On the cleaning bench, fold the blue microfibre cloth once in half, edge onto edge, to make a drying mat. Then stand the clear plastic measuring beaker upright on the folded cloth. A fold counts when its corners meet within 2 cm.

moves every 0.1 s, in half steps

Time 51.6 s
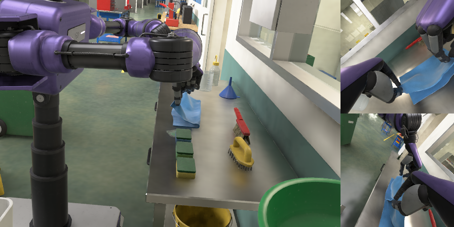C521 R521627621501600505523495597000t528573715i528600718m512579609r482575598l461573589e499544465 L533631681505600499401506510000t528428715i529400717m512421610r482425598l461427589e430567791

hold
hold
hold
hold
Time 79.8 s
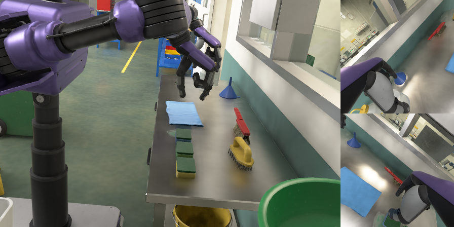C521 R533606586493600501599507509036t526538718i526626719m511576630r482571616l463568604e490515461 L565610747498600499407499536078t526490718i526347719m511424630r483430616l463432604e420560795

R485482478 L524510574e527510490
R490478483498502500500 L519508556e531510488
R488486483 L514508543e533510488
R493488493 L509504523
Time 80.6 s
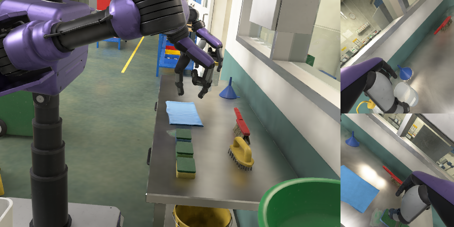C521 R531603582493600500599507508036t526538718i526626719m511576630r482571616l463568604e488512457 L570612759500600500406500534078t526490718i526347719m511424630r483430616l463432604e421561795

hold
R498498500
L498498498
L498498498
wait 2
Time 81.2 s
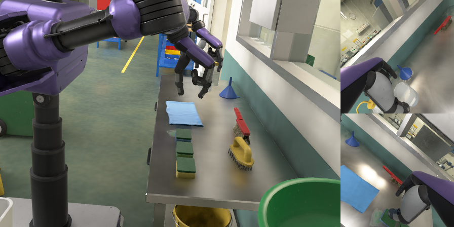C521 R531603582493600500599507508036t526538718i526626719m511576630r482571616l463568604e488512458 L570613758500600500406500534078t526490718i526347719m511424630r483430616l463432604e421561795

Li500499500
Lt500505501i502493501m499500514r500501504l501500501
Lt500515501i505485501m498489546r499501533l503506515
Lt501517501i509476500m496444578r495464581l500491558
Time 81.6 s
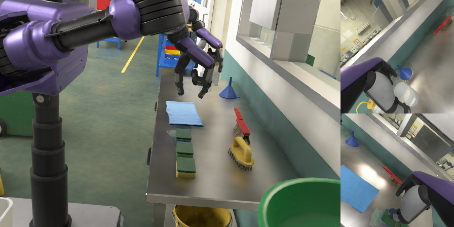C521 R531603582493600500599507508036t526538718i526626719m511576630r482571616l463568604e488512458 L570613758500600500406500534098t526501719i531333720m508420666r482433640l465437616e421561795

Lt500520498i507484499m498403568r493419589l492440582
Lt500515498i503496500m501411536r497399555l486389554
Lt500509498i502496499m499452506r500426513l488404512
Lm499483499r502466498l495450489
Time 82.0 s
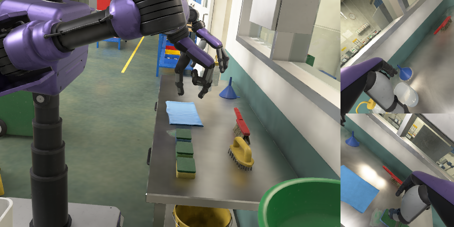C521 R531603582493600500599507508036t526538718i526626719m511576630r482571616l463568604e488512458 L570613758500600500406500535168t527519716i536321719m508321720r478325715l451328684e421561795

Lr500486497l500486494
L498502500t500493501i500506500m499508500r500505499l501508504
L498512500t499487501i500512500m500512500r500510499l501507504
L496524501t499484501i500512500m500512500r500511500l500505503
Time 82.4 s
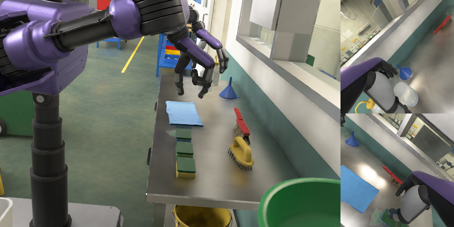C521 R531603582493600500599507508036t526538718i526626719m511576630r482571616l463568604e488512458 L570615758500600500406500534152t526508718i536330719m507328719r478328713l451328685e421562795

L496532501t500487500i500511500m500512500r500512500l500505502
L498534502t500488500i500513500m500512500r500512500l500508503
L498536502t500489500i500512500m500512500r500512500l500505502
L498536500t500494500i500504500m500505500r500505500l500507503
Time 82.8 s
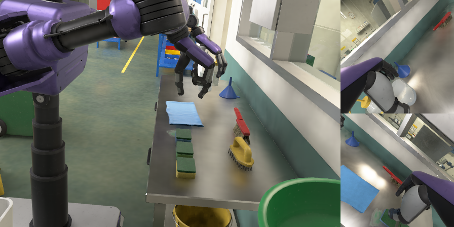C521 R531603582493600500599507508036t526538718i526626719m511576630r482571616l463568604e488512457 L570623759499600500406500534122t526492718i536345719m507343719r478342713l451335688e420563795

L496532501t500496500i500503500m500505500r500505500l500507503
L496528501t500497500i500503500m500501500
L496522502t500499500i500501500m500502500r500502500
L496520501t500497500i500502500m500501500r500501500
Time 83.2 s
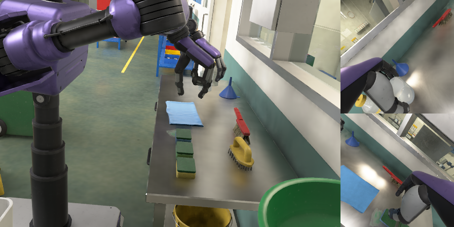C521 R531603582493600500599507508036t526538718i526626719m511576630r482571616l463568604e488512457 L570629759500600500406500534117t526489718i536347719m507345719r478346713l451342690e419565795

L498518500t499500500i501500500m500502500
L498512500t500501500
L498504500t500501500
hold
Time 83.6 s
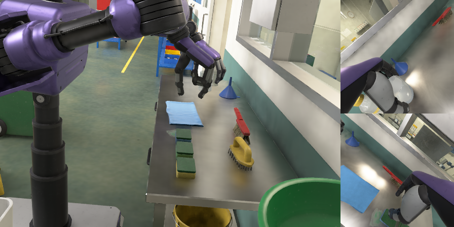C521 R531603582493600500599507508036t526538718i526626719m511576630r482571616l463568604e488512457 L570631759500600500406500534116t526489718i537347719m507347719r478346713l451342690e419566795

hold
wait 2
Lt500495500i499505500m500505500r500505500l501507501
hold
Lt500495500i500505500m500505500r500505500l500505500
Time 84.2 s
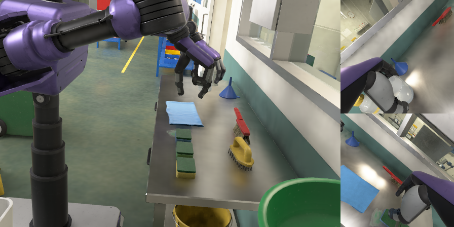C521 R531603582493600500599507508036t526538718i526626719m511576630r482571616l463568604e488512458 L570631759500600500406500534107t526485718i536352719m507351719r478350713l452349692e419566795

Lt500496500i500505500m500505500r500505500l500503500
Lt500496500i500505500m500505500r500505500l500503500
Lt500496500i500505500m500505500r500505500l500504500
Lt500496500i500505500m500505500r500505500
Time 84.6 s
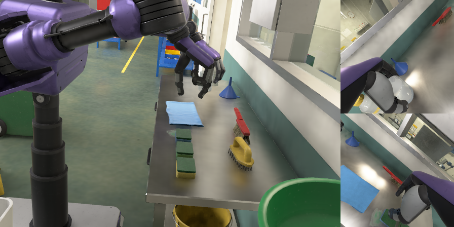C521 R531603582493600500599507508036t526538718i526626719m511576630r482571616l463568604e488512458 L570631759500600500406500534096t526480718i537358719m507357719r478357713l452354691e419566795

Lt500496500i500505500m500505500r500505500l500503500
Lt500496500i500505500m500505500r500505500l500504500
Lt500496500i500505500m500505500r500505500
Lt500496500i500505500m500505500r500505500l500503500
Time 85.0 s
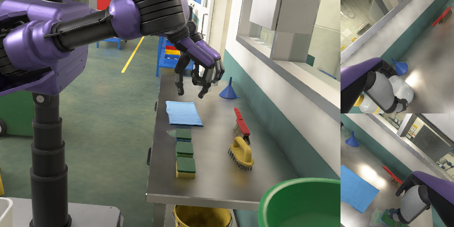C521 R531603582493600500599507508036t526538718i526626719m511576630r482571616l463568604e488512458 L570631759500600500406500534085t526476718i537364719m507364719r478363713l452358691e419566795

Lt500496500i500505500m500505500r500505500l500504500
Lt500501500i500505500m499500500r500505500
Lt500497500i500501500m500501500r500505500l500506500
Lt500487499i500504499m500503499l500506500
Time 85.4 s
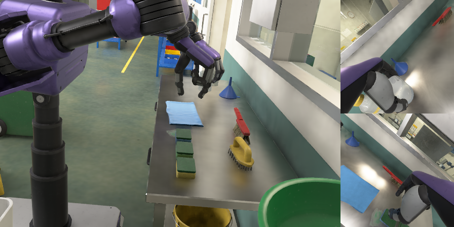C521 R531603582493600500599507508036t526538718i526626719m511576630r482571616l463568604e488512458 L570631759500600500406500534083t526476718i537367720m507365719r478370713l452364691e419566795

Lt501477498i500509499m500506499
Lt502474496i500512498m500507498
Li500513498
Lt501475496i499516498m501510498r500502500l500502500
Lt501476497
hold
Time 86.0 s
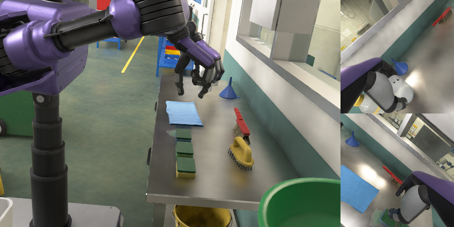C521 R531603582493600500599507508036t526538718i526626719m511576630r482571616l463568604e488512458 L570631759500600500406500534080t527471717i537366719m507364719r479371713l452368691e419566795

L496490499
L495472493
L492450483
L485436466
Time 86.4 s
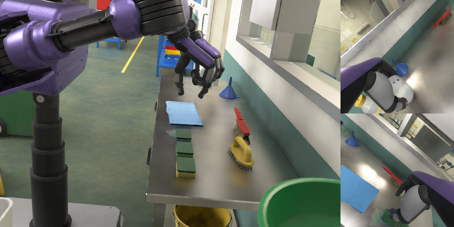C521 R531603582493600500599507508036t526538718i526626719m511576630r482571616l463568604e488512458 L569626757500600500406500534080t527472718i537367720m507365719r479372713l452369691e419565795

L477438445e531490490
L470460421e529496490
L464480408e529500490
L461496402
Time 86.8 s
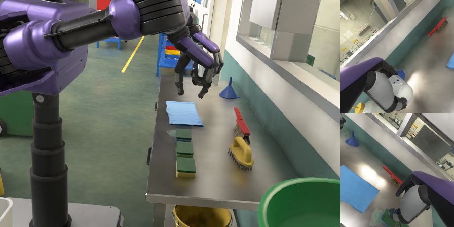C521 R531603582493600500599507508036t526538718i526626719m511576630r482571616l463568604e488512458 L564618742501600501406500533080t526472718i537367720m507365719r478372713l452369691e417562796

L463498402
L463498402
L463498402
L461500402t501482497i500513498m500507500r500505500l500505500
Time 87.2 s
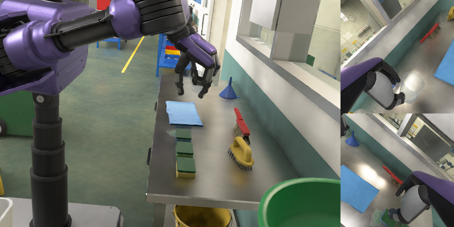C521 R531603582492600500599507508036t526538718i526626719m511576630r482571616l463568604e488512458 L556617721501600501406501533045t528450715i536381718m508374717r478372713l452369691e419563795

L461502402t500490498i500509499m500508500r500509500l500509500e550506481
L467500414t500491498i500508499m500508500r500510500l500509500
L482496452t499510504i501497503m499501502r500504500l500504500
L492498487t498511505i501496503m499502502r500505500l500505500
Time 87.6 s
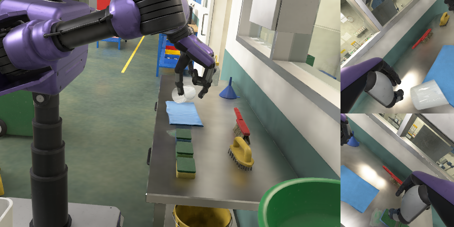C521 R531603582493600500599507508036t526538718i526626719m511576630r482571616l463568604e488512458 L550617704501600501406501533027t528439713i536390717m508383718r479382713l452378691e424563794

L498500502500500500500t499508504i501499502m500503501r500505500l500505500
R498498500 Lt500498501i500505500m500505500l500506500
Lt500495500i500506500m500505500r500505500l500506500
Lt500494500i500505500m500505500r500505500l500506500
